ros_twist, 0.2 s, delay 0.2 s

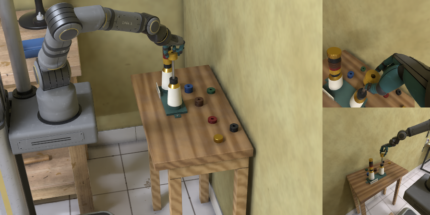R 477 110 235, -4 37 -93, 99 11 0, 17, tips 13 18 104, 13 58 105, 5 37 53. Base. Camera 172 -1542 1129, 13 82 -55, 98 -18 -5

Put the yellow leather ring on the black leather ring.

twist: {linear: {x: 0.000, y: 0.002, z: -0.130}, angular: {x: 0.00, y: 0.00, z: 0.00}}
gripper: {position: 0.002}
thumb: {thumb_x: 0.000, thumb_y: 0.000, thumb_z: 0.000}
index: {index_x: 0.000, index_y: 0.000, index_z: 0.000}
middle: {middle_x: 0.000, middle_y: 0.000, middle_z: 0.000}
cmd_vel: {linear: {x: 0.000, y: 0.000}, angular: {z: 0.00}}
